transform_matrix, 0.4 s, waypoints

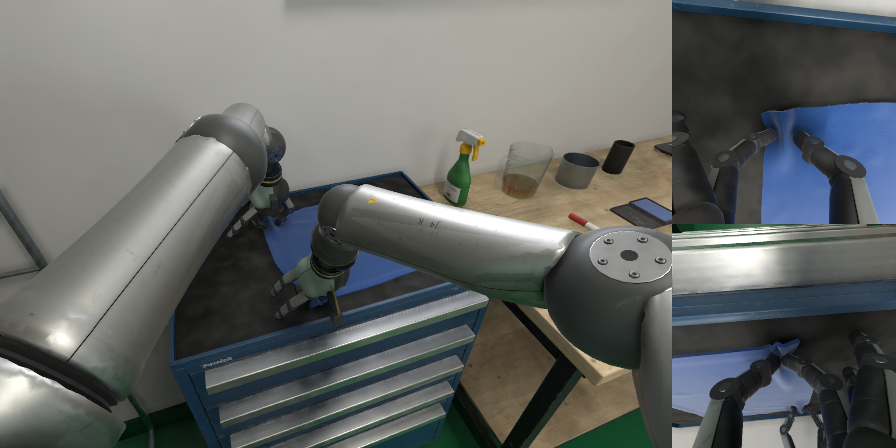R 564 286 980, 26 33 -91, -73 69 4, 0, tips 0 -13 145, 23 79 145, 0 4 147, -23 77 145. L 721 495 979, 14 17 -98, 72 -69 -2, 18, tips 0 19 145, 23 -103 129, 0 -16 147, -23 -102 129. Camera 133 39 1530, 72 34 -61, 43 -90 0
right matrix: -0.636 -0.726 0.263 0.564 -0.648 0.687 0.328 0.286 -0.419 0.038 -0.907 0.980; gripper: 0.000; thumb: 0.000 -0.013 0.145; index: 0.023 0.079 0.145; middle: 0.000 0.004 0.147; ring: -0.023 0.077 0.145
left matrix: 0.678 0.722 0.137 0.721 0.702 -0.691 0.173 0.495 0.219 -0.021 -0.975 0.979; gripper: 0.018; thumb: 0.000 0.019 0.145; index: 0.023 -0.103 0.129; middle: 0.000 -0.016 0.147; ring: -0.023 -0.102 0.129

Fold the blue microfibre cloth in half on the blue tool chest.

right matrix: -0.636 -0.726 0.260 0.563 -0.651 0.686 0.325 0.286 -0.414 0.038 -0.909 0.976; thumb: 0.000 0.004 0.137; index: 0.023 0.078 0.145; middle: 0.000 -0.020 0.132
left matrix: 0.679 0.723 0.131 0.721 0.702 -0.691 0.175 0.495 0.217 -0.026 -0.976 0.975; gripper: 0.005; thumb: 0.000 0.014 0.145; index: 0.023 -0.102 0.130; middle: 0.000 -0.009 0.147; ring: -0.023 -0.102 0.130
